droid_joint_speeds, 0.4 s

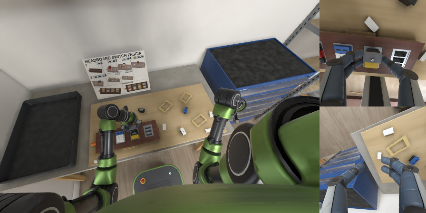R joints 29 -7 139 -44 -101 -122, 338 -464 200, 16 -19 -97, 25 96 -14, 38, tips 0 -28 145, 12 27 146, -12 27 146. L joints -13 -2 118 39 -102 117, 421 73 102, 0 1 -100, 0 -100 -1, 40, tips 0 29 146, 12 -29 147, -12 -29 147. Torso joints 663. Base. Head -14 59. Camera 98 -17 833, 50 -12 -86, -24 -97 0

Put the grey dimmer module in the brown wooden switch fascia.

[0.00, 0.00, 0.00, 0.00, 0.00, 0.00, 0.70, 0.000, 0.000, 0.000, 0.000, 0.000, 0.000, 0.000, 0.000, 0.000, -0.01, 0.00, 0.00, 0.00, 0.00, 0.00, 0.70, 0.000, 0.000, 0.000, 0.000, 0.000, 0.000, 0.000, 0.000, 0.000, 0.000, 0.000, 0.000, 0.000, 0.00, 0.00]
